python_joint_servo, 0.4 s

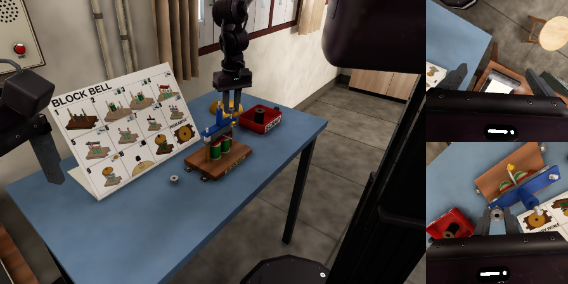R joints 92 48 -124 119 -60 -14 -152, 356 -195 988, 0 0 -100, 78 63 0, 24. L joints -32 125 11 100 -60 24 120, 450 441 1158, 0 0 -100, 0 100 0, 110. Torso joints 919. Base. Camera 180 572 1382, 25 -79 -56, -96 -29 0
right.servo_j([1.599, 0.830, -2.166, 2.069, -1.045, -0.251, -2.659])
right.gripper.move(0.024)
left.servo_j([-0.551, 2.175, 0.199, 1.744, -1.049, 0.425, 2.090])
left.gripper.move(0.110)
torso.move(0.919)
base.move(0.000, 0.000, 0.000)

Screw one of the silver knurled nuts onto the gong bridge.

right.servo_j([1.590, 0.815, -2.191, 2.051, -1.014, -0.260, -2.666])
right.gripper.move(0.016)
left.servo_j([-0.555, 2.174, 0.200, 1.744, -1.046, 0.422, 2.091])
torso.move(0.921)
